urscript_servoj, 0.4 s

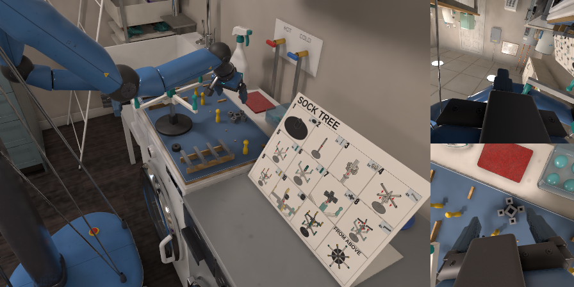R joints -10 31 66 13 -71 -24, 697 -64 968, 39 28 -88, 53 -84 -3, 92. L joints -1 -14 89 88 -99 75, 290 -7 980, -17 -98 0, 98 -17 0, 0. Torso joints 793. Base. Camera 174 -983 1570, 35 71 -62, 90 -44 0
servoj([-0.1674, 0.5388, 1.1487, 0.2233, -1.2408, -0.4126]) # right
rq_move(6) # right
servoj([-0.0105, -0.2373, 1.5563, 1.5288, -1.7303, 1.3143]) # left
rq_move(255) # left
set_torso([0.793])
set_base([0.000, 0.000, 0.0000])

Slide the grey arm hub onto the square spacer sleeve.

servoj([-0.1519, 0.6057, 0.8568, 0.2474, -0.9911, -0.4973]) # right
servoj([-0.0101, -0.2381, 1.5569, 1.5290, -1.7313, 1.3137]) # left
set_base([0.000, 0.000, 0.0002])
